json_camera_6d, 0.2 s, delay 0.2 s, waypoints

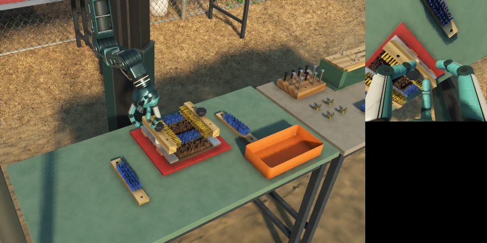R -136 -1 1439, -5 79 61, -79 -41 47, 49, tips 0 -33 152, 29 17 152, -28 16 152. Base. Camera 1044, 4 -79 -61
{"arm": {"position": [-0.136, -0.001, 1.439], "rotation": [-0.615, 0.456, -0.643, -0.787, -0.405, 0.466], "gripper": 0.049, "thumb": [0.000, -0.033, 0.152], "index": [0.029, 0.017, 0.152], "middle": [-0.028, 0.016, 0.152]}, "base": [0.000, 0.000, 0.000]}

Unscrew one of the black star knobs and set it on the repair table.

{"arm": {"position": [-0.092, -0.010, 1.468], "rotation": [-0.629, 0.458, -0.629, -0.777, -0.408, 0.480], "gripper": 0.050, "thumb": [0.000, -0.033, 0.152], "index": [0.029, 0.016, 0.153], "middle": [-0.029, 0.016, 0.153]}, "base": [0.000, 0.000, 0.000]}
